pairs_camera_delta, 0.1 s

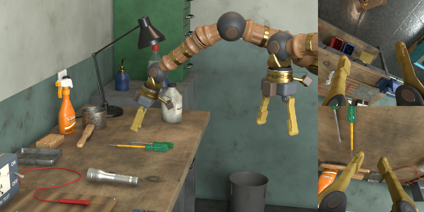R -81 68 1829, -37 88 31, -21 25 -95, 32. L 309 50 1357, 0 97 26, 55 22 -81, 100. Camera 661, 0 -96 -26

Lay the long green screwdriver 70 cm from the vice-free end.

R: position x=+3 y=+1 z=+43 rotation rx=-0.3 ry=+0.4 rz=-1.6 grip=-3 | L: position x=+0 y=+0 z=+0 rotation rx=+0.0 ry=+0.0 rz=+0.1
